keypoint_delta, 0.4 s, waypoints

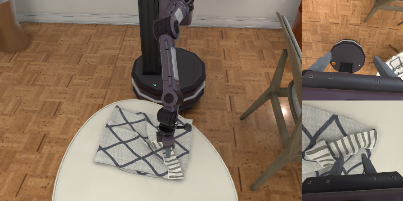R 35 1048 709, 0 99 -11, 11 -11 -99, 45. L 444 614 1433, 0 100 0, -11 0 -99, 110. Camera 1489, -2 71 70, 100 3 0

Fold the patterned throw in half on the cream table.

R469494540492493530506508522 L500500500501500500501500500
